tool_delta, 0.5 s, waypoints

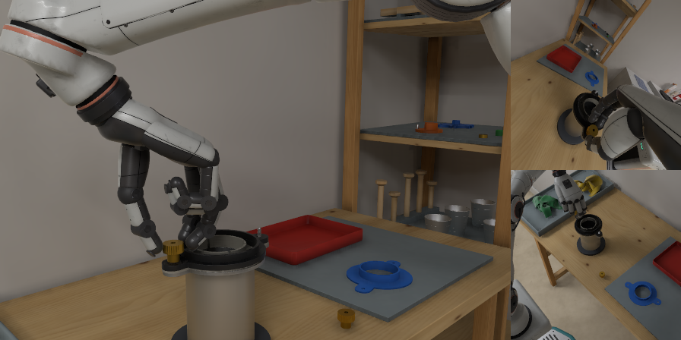R -111 213 656, 3 100 2, 84 -3 54, 28, tips 21 41 176, 34 91 178, 9 91 177, -14 58 94, -31 55 84. Base. Camera 404, 0 18 98, 100 0 0

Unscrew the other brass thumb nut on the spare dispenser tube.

R499500503499498509495t500499500i500492500m500497500r500500499l500500500 B501499500
